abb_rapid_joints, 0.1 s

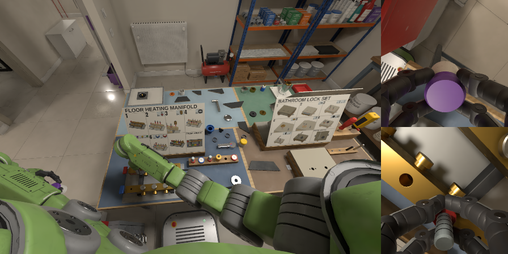R joints -53 23 22 51 140 118 60, 396 219 90, 0 0 -100, -68 73 0, 0, tips 19 -4 144, 18 5 145, -18 5 145, -18 -5 145. L joints 59 -17 82 43 127 138 -80, 301 558 200, 0 0 -100, 86 51 0, 22, tips 18 19 146, 18 -18 145, -18 -17 145, -18 18 145. Torso joints 847. Base. Head -6 54. Camera 106 -2 844, 58 -6 -81, -10 -99 0
T_ROB_R: MoveAbsJ [-52.8,23.3,22.1,50.6,140.2,117.9,60.1], vmax, fine, tool0;
T_ROB_R: g_MoveTo 0.0;
T_ROB_R: Set_thumb [19.0,-4.0,144.4];
T_ROB_R: Set_index [18.4,5.0,145.0];
T_ROB_R: Set_middle [-18.4,4.6,145.1];
T_ROB_R: Set_ring [-18.4,-4.5,144.7];
T_ROB_L: MoveAbsJ [58.5,-17.0,81.7,43.5,127.1,138.4,-80.5], vmax, fine, tool0;
T_ROB_L: g_MoveTo 21.7;
T_ROB_L: Set_thumb [18.3,19.4,145.6];
T_ROB_L: Set_index [18.4,-18.3,145.2];
T_ROB_L: Set_middle [-18.4,-17.1,145.0];
T_ROB_L: Set_ring [-18.4,18.0,145.3];
Set_torso [847.5];
Set_base [0.0,0.0,0.0];
Set_head [-5.7,54.4];

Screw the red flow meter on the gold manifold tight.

T_ROB_R: MoveAbsJ [-52.6,23.8,19.8,53.3,139.6,119.4,87.8], vmax, fine, tool0;
T_ROB_R: Set_thumb [18.3,24.8,123.8];
T_ROB_R: Set_index [18.4,-36.6,110.3];
T_ROB_R: Set_middle [-18.4,-36.9,110.1];
T_ROB_R: Set_ring [-18.4,36.0,110.6];
T_ROB_L: MoveAbsJ [58.5,-17.3,81.9,43.6,127.1,138.5,-80.5], vmax, fine, tool0;
T_ROB_L: g_MoveTo 6.6;
T_ROB_L: Set_thumb [17.2,4.1,139.4];
T_ROB_L: Set_index [25.4,5.7,134.2];
T_ROB_L: Set_middle [-11.4,4.9,135.1];
T_ROB_L: Set_ring [-11.4,-7.1,133.3];
Set_base [0.1,0.2,0.0];
